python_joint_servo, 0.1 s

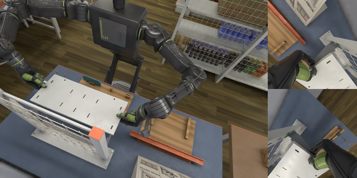R joints 100 57 -102 93 120 -68 118, 504 -180 1016, 1 92 -39, 6 -39 -92, 7, tips 15 37 124, 22 60 126, 6 59 125, -10 43 56, -22 42 51. L joints 74 61 -65 92 107 -84 120, 496 229 1016, 3 -92 -40, -4 -40 92, 7, tips 16 -35 124, 23 -58 126, 7 -57 126, -10 -43 56, -22 -41 51. Torso joints 415. Base. Camera 734 313 1632, -55 -11 -83, -36 93 11
right.servo_j([1.752, 0.989, -1.776, 1.623, 2.096, -1.181, 2.066])
right.gripper.move(0.007)
right.move_thumb(0.015, 0.037, 0.124)
right.move_index(0.022, 0.060, 0.126)
right.move_middle(0.006, 0.059, 0.125)
right.move_ring(-0.010, 0.043, 0.056)
right.move_little(-0.022, 0.042, 0.051)
left.servo_j([1.298, 1.059, -1.136, 1.606, 1.863, -1.467, 2.095])
left.gripper.move(0.007)
left.move_thumb(0.016, -0.035, 0.124)
left.move_index(0.023, -0.058, 0.126)
left.move_middle(0.007, -0.057, 0.126)
left.move_ring(-0.010, -0.043, 0.056)
left.move_little(-0.022, -0.041, 0.051)
torso.move(0.415)
base.move(0.000, 0.000, 0.000)

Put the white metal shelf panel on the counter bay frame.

right.servo_j([1.752, 0.983, -1.775, 1.615, 2.095, -1.183, 2.067])
right.gripper.move(0.000)
right.move_thumb(0.016, 0.058, 0.116)
right.move_index(0.021, 0.044, 0.120)
right.move_middle(0.005, 0.048, 0.120)
right.move_ring(-0.010, 0.042, 0.056)
right.move_little(-0.021, 0.041, 0.052)
left.servo_j([1.303, 1.052, -1.137, 1.595, 1.860, -1.475, 2.094])
left.gripper.move(0.000)
left.move_thumb(0.019, -0.057, 0.116)
left.move_index(0.021, -0.045, 0.121)
left.move_middle(0.005, -0.039, 0.115)
left.move_little(-0.021, -0.041, 0.051)
